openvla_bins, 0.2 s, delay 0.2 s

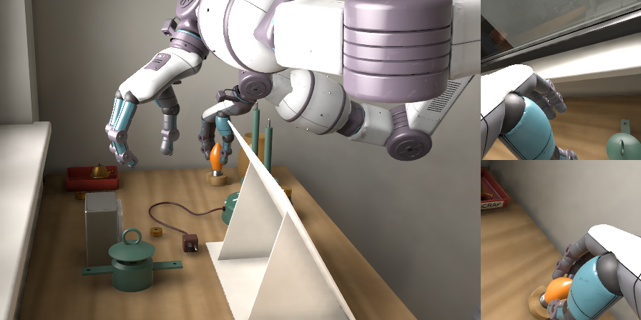R -59 -14 1744, -3 95 30, -60 -26 76, 29, tips 21 33 153, 34 82 154, 9 82 154. L -153 -17 1108, -3 95 31, 69 -20 70, 61, tips 21 -17 153, 33 -99 155, 9 -99 154. Base. Camera 598, 3 -95 -30

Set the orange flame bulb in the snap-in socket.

128 120 113 129 104 119 29 128 128 128 128 128 128 128 128 128 128 128 128 128 128 128 132 128 128 128 128 128 128 128 128 128 128 128 128
